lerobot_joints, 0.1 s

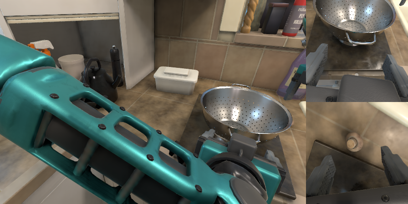R joints 114 32 118 51 47 77 25, 388 -661 1019, 0 4 -100, -99 10 0, 76. L joints 110 -19 -104 115 -153 68 -70, 275 -261 1075, 55 -73 -42, -80 -60 0, 94. Torso joints 230. Head -20 33. Camera 124 -31 1324, 79 -29 -54, -34 -94 0
{"right_j1.pos": 114.2, "right_j2.pos": 31.8, "right_j3.pos": 118.3, "right_j4.pos": 50.9, "right_j5.pos": 47.2, "right_j6.pos": 76.7, "right_j7.pos": 24.6, "right_grip.pos": 81, "left_j1.pos": 110.3, "left_j2.pos": -19.3, "left_j3.pos": -104.0, "left_j4.pos": 115.0, "left_j5.pos": -152.6, "left_j6.pos": 68.0, "left_j7.pos": -69.8, "left_grip.pos": 100, "t1.pos": 229.8, "pan.pos": -20.0, "tilt.pos": 33.0}

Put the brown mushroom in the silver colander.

{"right_j1.pos": 113.2, "right_j2.pos": 32.5, "right_j3.pos": 118.8, "right_j4.pos": 50.3, "right_j5.pos": 47.7, "right_j6.pos": 76.0, "right_j7.pos": 24.4, "right_grip.pos": 92, "left_j1.pos": 110.2, "left_j2.pos": -20.2, "left_j3.pos": -104.0, "left_j4.pos": 114.3, "left_j5.pos": -152.8, "left_j6.pos": 68.3, "left_j7.pos": -69.7, "left_grip.pos": 100, "t1.pos": 229.9, "pan.pos": -20.0, "tilt.pos": 33.0}
